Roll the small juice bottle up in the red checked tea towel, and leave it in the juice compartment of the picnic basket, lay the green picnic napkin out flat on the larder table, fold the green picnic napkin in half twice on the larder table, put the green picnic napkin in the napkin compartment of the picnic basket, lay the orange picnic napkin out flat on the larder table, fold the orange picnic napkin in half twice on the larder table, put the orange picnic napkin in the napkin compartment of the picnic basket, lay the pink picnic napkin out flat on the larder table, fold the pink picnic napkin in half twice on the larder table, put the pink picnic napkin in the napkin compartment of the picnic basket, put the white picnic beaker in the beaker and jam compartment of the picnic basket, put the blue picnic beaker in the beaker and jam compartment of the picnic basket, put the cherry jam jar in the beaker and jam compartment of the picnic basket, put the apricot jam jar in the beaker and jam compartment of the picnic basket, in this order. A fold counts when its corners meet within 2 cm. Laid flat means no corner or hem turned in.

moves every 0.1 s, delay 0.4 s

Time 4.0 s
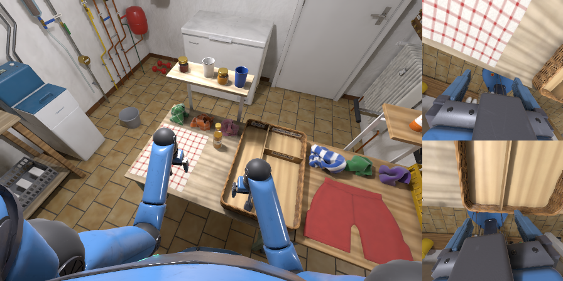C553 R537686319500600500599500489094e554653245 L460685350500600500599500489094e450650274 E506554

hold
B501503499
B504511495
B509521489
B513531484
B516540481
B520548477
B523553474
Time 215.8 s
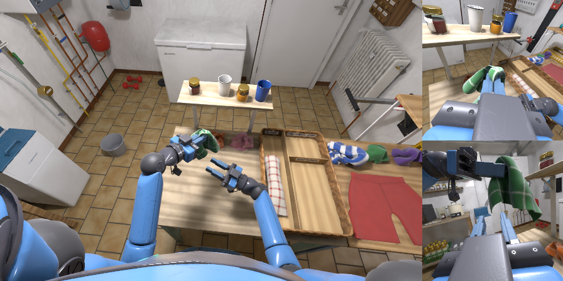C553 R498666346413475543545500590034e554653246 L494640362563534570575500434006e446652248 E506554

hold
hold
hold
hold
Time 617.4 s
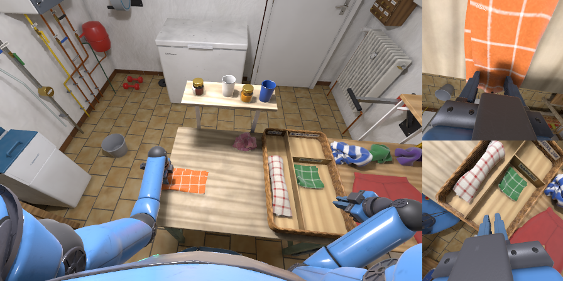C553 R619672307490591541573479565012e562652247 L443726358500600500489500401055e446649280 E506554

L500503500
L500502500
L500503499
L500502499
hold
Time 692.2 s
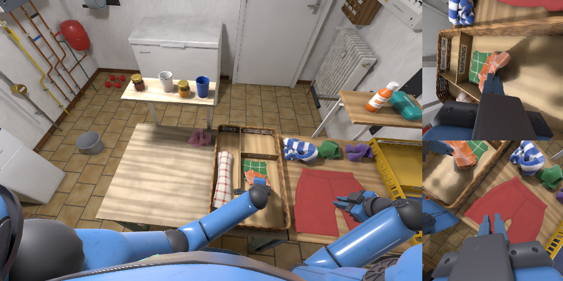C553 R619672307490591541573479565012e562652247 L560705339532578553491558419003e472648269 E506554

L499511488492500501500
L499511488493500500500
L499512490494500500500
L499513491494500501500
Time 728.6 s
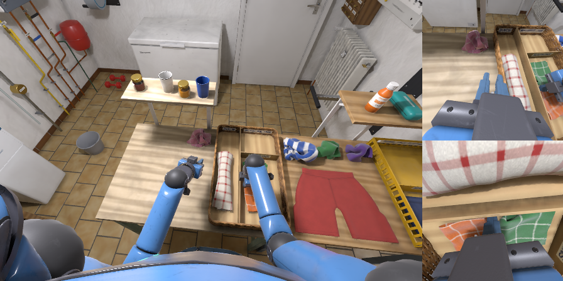C553 R545723345501600500503500600000e552650266 L487682359527567569593500463017e443652244 E506554

R500501500
hold
hold
R502500500
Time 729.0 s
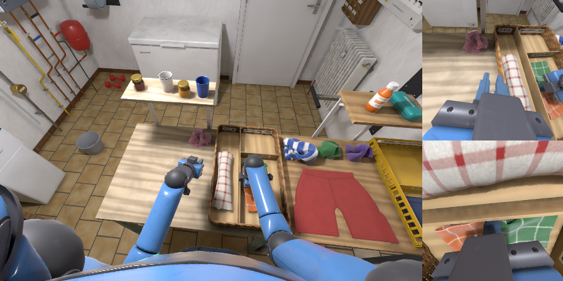C553 R545725345501600500503500600000e552649267 L487682359527567569593500463017e443652244 E506554

R505500499
R506500499
R506500499
R506500499
R506500498
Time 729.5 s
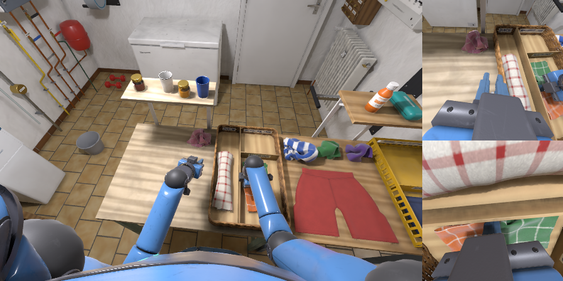C553 R545725345501600500503500600000e552649267 L487682359527567569593500463017e443652244 E506554

R506500498
R506500499
hold
R501500500
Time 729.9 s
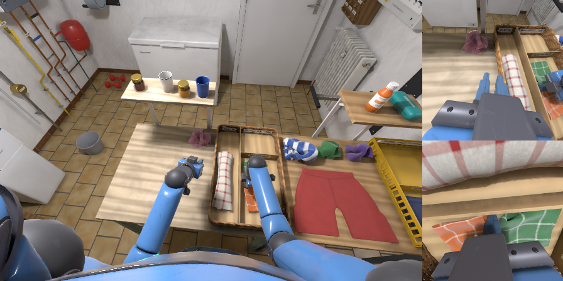C553 R548725345500600500503500600000e553649266 L487682359527567569593500463017e443652244 E506554

hold
hold
R500496500
R501492499
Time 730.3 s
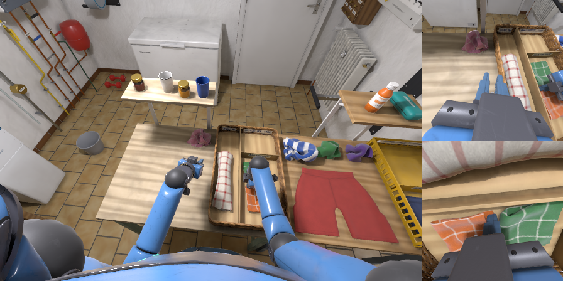C553 R550725344500600500503500600000e553650266 L487682359527567569593500463017e443652244 E506554

R504489498
R507488497
R508489496
R508490494
R509490494
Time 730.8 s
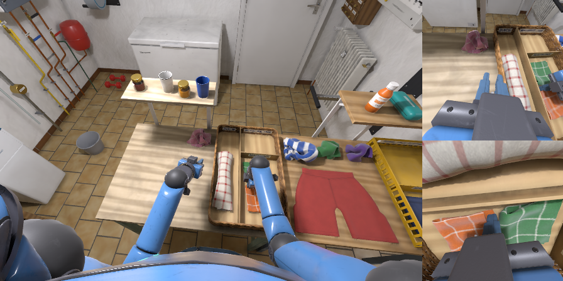C553 R550724344500600501503499600000e553650265 L487682359527567569593500463017e443652244 E506554

R509490494
R508491496
R506494496
R503497498
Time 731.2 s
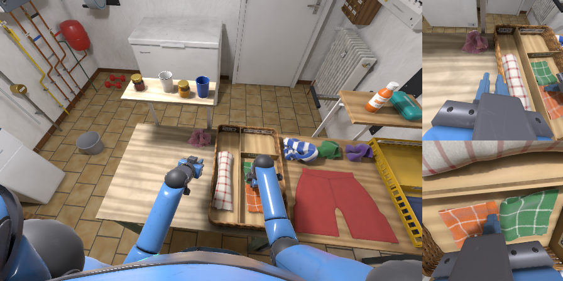C553 R553719342500600501503499600000e554650262 L487682359527567569593500463017e443652244 E506554

R501499499
hold
hold
R500500500500501500532
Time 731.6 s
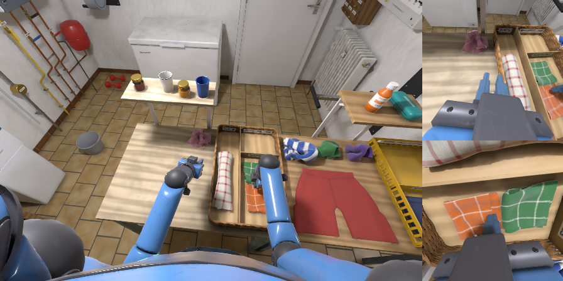C553 R557715340500600501503499600000e555651260 L487682359527567569593500463017e443652244 E506554

R501500500500502500500
R502500500500504500500
R503500499500508500500
R505500499500512500500
R506500499500515500500
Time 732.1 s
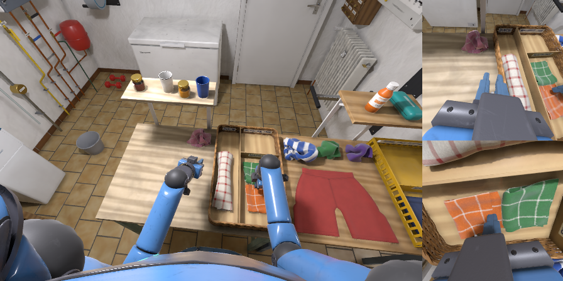C553 R557715340500600500504500600000e555651260 L487682359527567569593500463017e443652244 E506554

R506499499500516500500
R506499499500516500500
R506500499500516500500
R506500499500517500500
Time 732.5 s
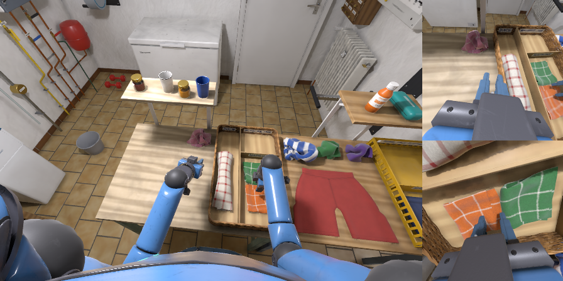C553 R559715340500600500518500598032e555651260 L487682359527567569593500463017e443652244 E506554

R506500499500517500500
R507499499500517500500
R507499499500517500500
R507500499500517500500
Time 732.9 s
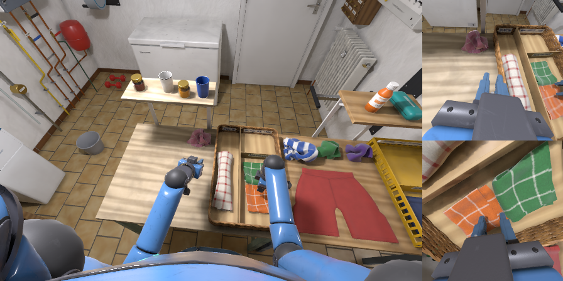C553 R562715339500600500545500589032e556651259 L487682359527567569593500463017e443652244 E506554

R506501499500517500500
R506502499500517500500
R505503499500517500500
R505503500500517500500
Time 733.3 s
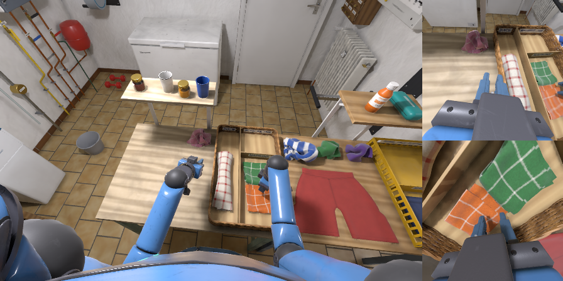C553 R565715339500600500565500576032e556651259 L487682359527567569593500463017e443652244 E506554

R504504500500517500500
R504504500500517500500
R505504499500517500500
R505503499500517500500
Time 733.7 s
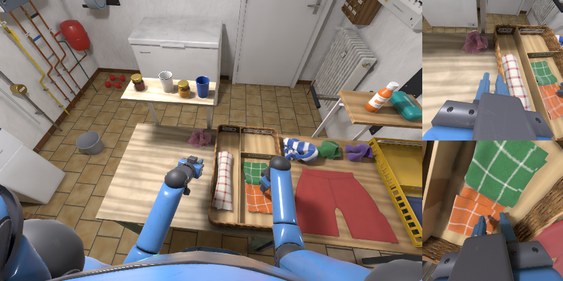C553 R567716338500600500583500556032e557651259 L487682359527567569593500463017e443652244 E506554

R504504499500517500500
R504504500500516500500
R504503499500515500500
R504503499500515500500
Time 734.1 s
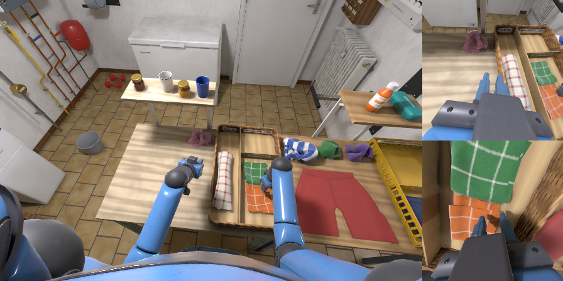C553 R570718338500600500596500529032e557651259 L487682359527567569593500463017e443652244 E506554

R503503499500513500500
R503502500500509500500
R502501500500505500500
hold
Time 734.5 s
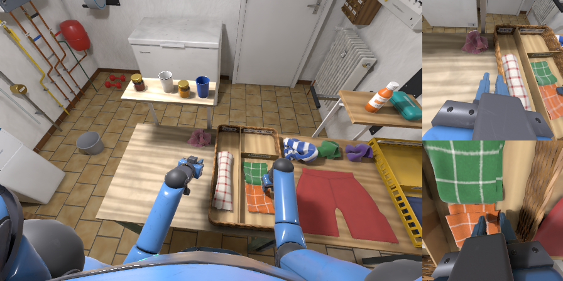C553 R571720338500600500600500505032e557651260 L487682359527567569593500463017e443652244 E506554

R500500499500501499500
hold
R500500500500500500500
hold
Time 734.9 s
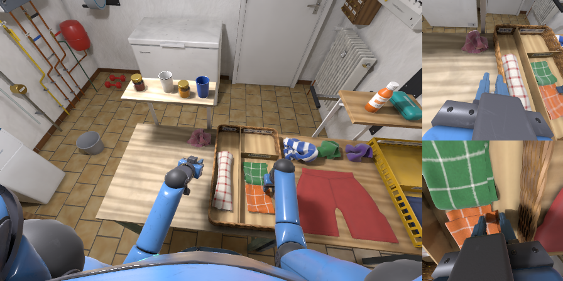C553 R572720338500600500600500496032e558651260 L487682359527567569593500463017e443652244 E506554

R500500500500500500497
R499502500500501500500
R499503499500502500500
R499504499500503500507
R499506499500503500500
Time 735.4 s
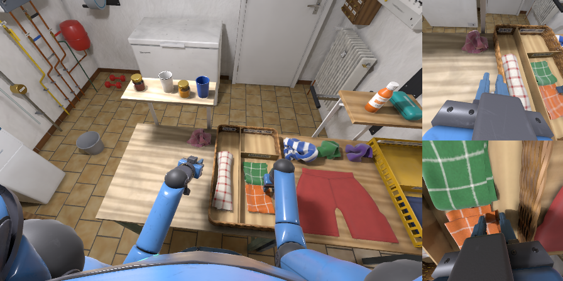C553 R572721338500600500600500495032e558651260 L487682359527567569593500463017e443652244 E506554

R499506500500502500500
R499506500
R500506500
R501504501
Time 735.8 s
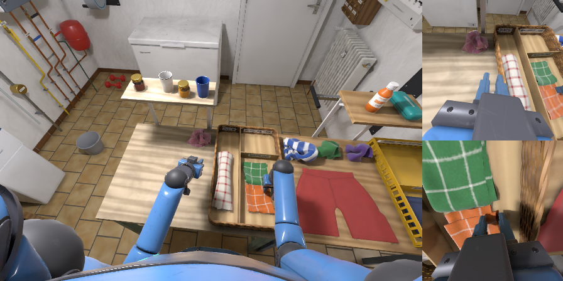C553 R572723337500600500600499491029e558651260 L487682359527567569593500463017e443652244 E506554

R500502500
hold
hold
R500501500500500500493
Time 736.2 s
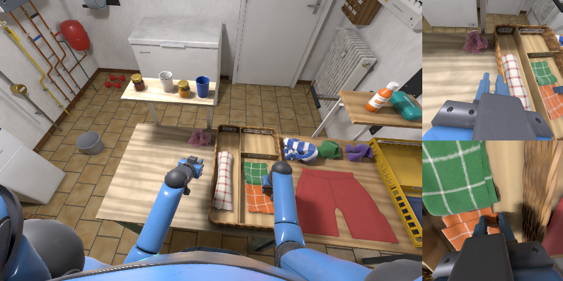C553 R572725338500600500600499491029e558651260 L487682359527567569593500463017e443652244 E506554

hold
hold
R500500500500500500493
hold
R501501500500500500494
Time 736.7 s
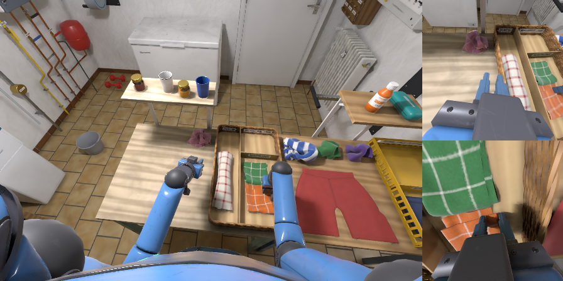C553 R572725338500600500600500491029e558651261 L487682359527567569593500463017e443652244 E506554

hold
R500501499500500500496
hold
R500503499500500500497
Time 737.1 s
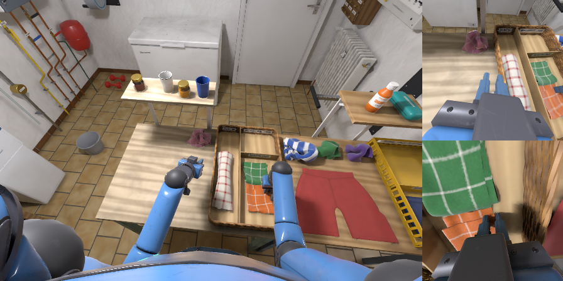C553 R572725338500600500600500491015e558651261 L487682359527567569593500463017e443652244 E506554

hold
hold
hold
R500504499499500500497
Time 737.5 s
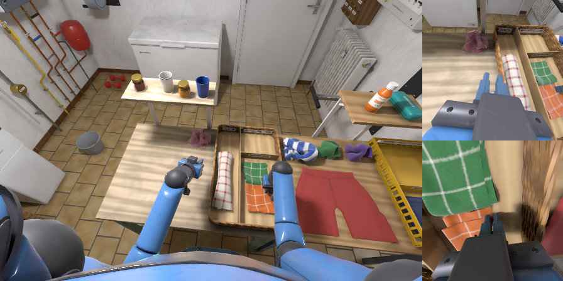C553 R572725338500600500600500491007e558651261 L487682359527567569593500463017e443652244 E506554

R500504499499500500504
R500505499499500500504
hold
hold
R501506498
